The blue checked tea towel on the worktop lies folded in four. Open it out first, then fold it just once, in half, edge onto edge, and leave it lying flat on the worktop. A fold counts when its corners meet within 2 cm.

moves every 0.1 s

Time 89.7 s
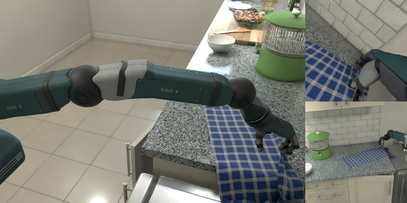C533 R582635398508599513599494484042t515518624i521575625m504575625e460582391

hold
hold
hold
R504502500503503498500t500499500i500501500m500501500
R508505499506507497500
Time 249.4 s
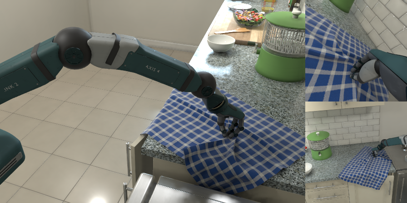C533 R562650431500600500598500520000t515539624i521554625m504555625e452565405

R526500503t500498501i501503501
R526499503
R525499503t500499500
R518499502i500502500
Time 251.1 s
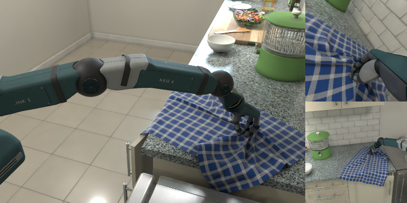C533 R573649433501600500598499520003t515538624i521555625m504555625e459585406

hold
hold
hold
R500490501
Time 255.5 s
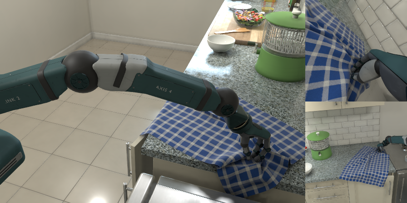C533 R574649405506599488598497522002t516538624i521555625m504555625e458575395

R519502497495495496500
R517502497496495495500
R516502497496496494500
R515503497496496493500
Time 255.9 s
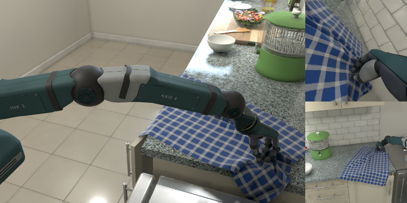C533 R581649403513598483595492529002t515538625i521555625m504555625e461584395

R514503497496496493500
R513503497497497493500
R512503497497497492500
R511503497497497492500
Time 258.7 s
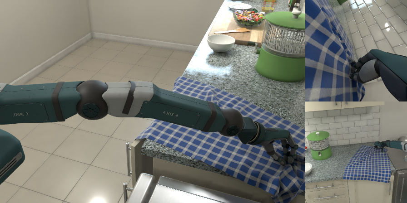C533 R596648400546585474585467541003t515537625i521555625m504555625e462593394

R496471502501500501500t500498500
R493471506502500503500t499502499
R489471514504501506500
R484473522506502510500
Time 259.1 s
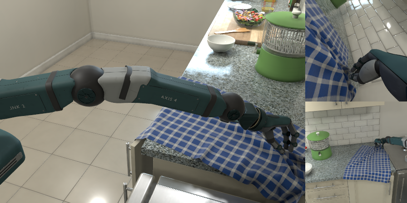C533 R593637403543587476586469540004t515537624i521555625m504555625e460583395

R478475528508502513500t500501500
R476478532509503514500
R476480533509504515500
R477481535508503514500
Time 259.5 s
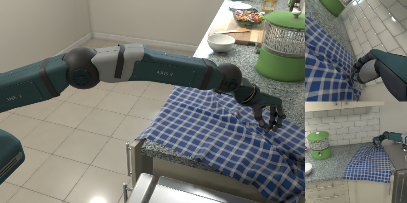C533 R583628416525596485592481533003t515538624i521555625m504555625e457574399

R479483540507502512500
R480487546506501510500
R483493550505499507500
R484497552504498504500
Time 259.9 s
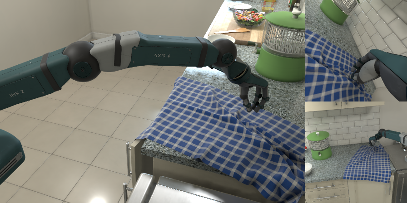C533 R575623433511599493595491531003t515538624i521555625m504555625e456573406

R483499552504497503500
R482500552503497502500
R482501551503497502500
R483500550503497502500
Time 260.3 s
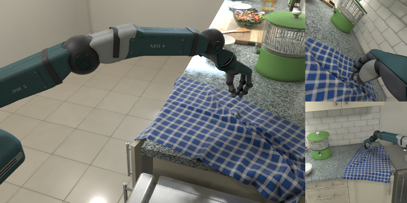C533 R568623454508600499594493535003t515538624i521555625m504555625e454573414

R486500544503497501500
R489499535503498501500
R493500520
R497500508
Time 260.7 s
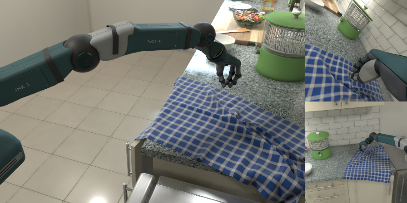C533 R563623468506600502593493537003t515538624i521555625m504555625e452574420

hold
hold
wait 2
Rt504502500i500505501m500501501
Rt526512496i502525503m499516505
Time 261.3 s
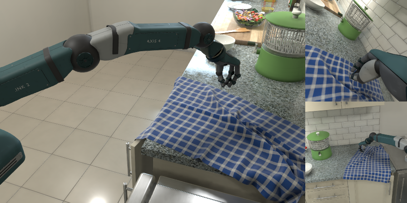C533 R563623469506600502593493537003t516538624i521556625m504556625e452574420

Rt544528484i504559494m499545505
Rt543542469i504568482m500576491
Rt521549459i503560469m501573478
Rt498542462m501550474
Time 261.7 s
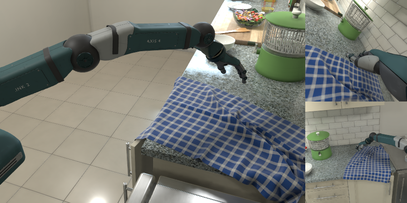C533 R563623469506600502593493537035t567579596i526628611m503629622e452574420

Rt491525477
Rt492510491m501509491
Rt494503499m501504495
R502504495500501499500t496501502i500501499
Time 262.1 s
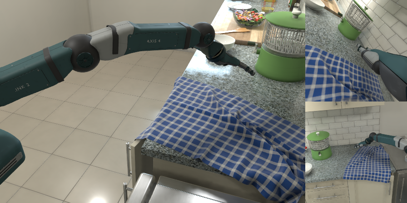C533 R563623469506600502593493537029t557603574i526643597m505652604e452574420

R504513485501502498500
R507521474501504497500t499500500
R509525465501505496500t500500499
R511528462501505496500
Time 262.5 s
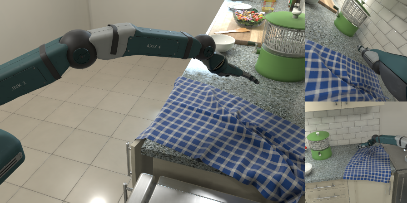C533 R566630460510599503594489533029t555604575i526643597m505653602e452570416

R511530462501505495500t501500500
R511532464501505495500
R511531464501505495500
R509531468501505496500
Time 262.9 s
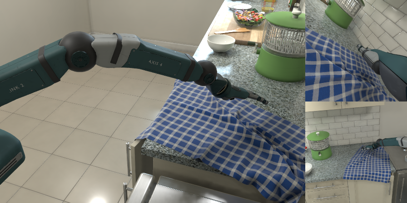C533 R571642445517598504595482525030t556604574i526644596m505653602e454570410

R507531475501504497500
R505529484501503498500
R503527492
R501519497
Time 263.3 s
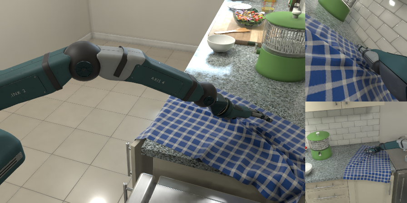C533 R573654438520598505596479521029t556604574i526644596m505653602e456575408

hold
hold
R500500500
hold
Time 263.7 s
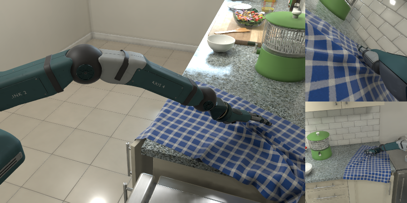C533 R573657438520598504596479521029t556604574i526643596m505653602e457576408

R500502500
R500504500
R500507500
R500508500
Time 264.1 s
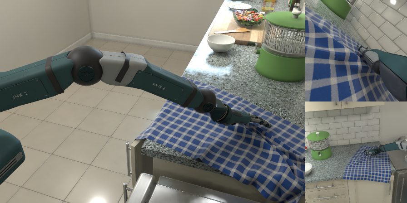C533 R573659438520598504596479521029t556604574i526643596m505653602e457577408

R500505500
R500502500
hold
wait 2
R499501500
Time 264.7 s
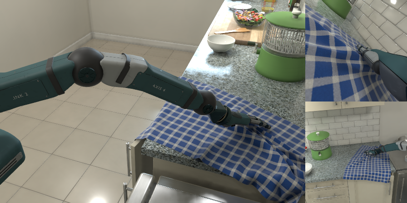C533 R573660438520598504596479521029t556604574i526643596m505653602e457578408

R499502500
hold
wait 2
R500501500
R500502500
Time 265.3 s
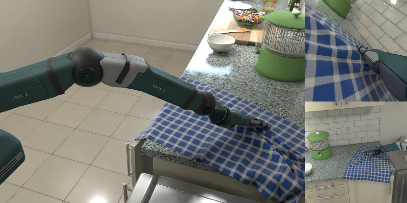C533 R573661438520598504596479521029t556604574i526643596m505653602e457578408

hold
hold
R500500500
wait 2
R500501500
hold
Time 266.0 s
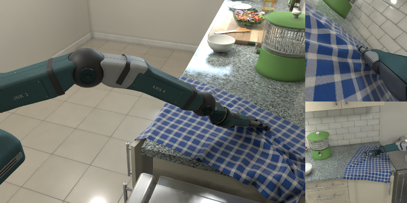C533 R573661438520598504596479521030t556604574i526643596m505653602e458579408

R500501500
hold
Rm499500500
hold
Rm499500501
hold
Rm500499501
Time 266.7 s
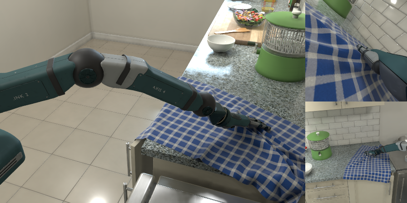C533 R573661438520598504595479521030t556604574i526643596m504654601e458579408

hold
R501500504500499500500
R503501510
R504501515500498500500m501499500
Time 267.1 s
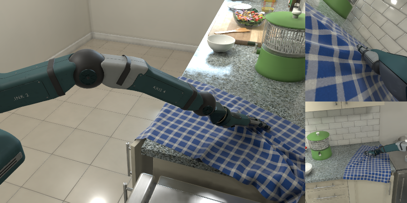C533 R574661439521598505595479522030t556604574i526644596m504654601e458580409

R504500517500498500500
R504500518500498500500m501499501
R505500517500498500500
R506500517500498500500
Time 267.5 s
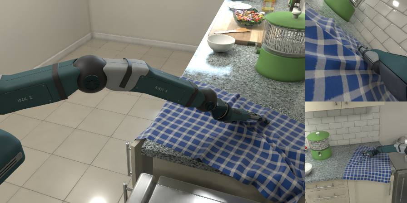C533 R575661446520598505595479525030t556604574i526644596m504654601e458586411

R506500518500498500500
R505500518500498500500
R505500517500498500500m500499501
R505499514500498500500
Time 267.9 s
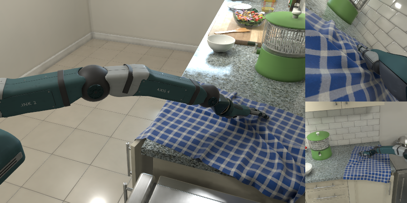C533 R578661453520598506594479527030t556604574i526644596m504653601e459595414

hold
Rm501500501
hold
Rm500500501
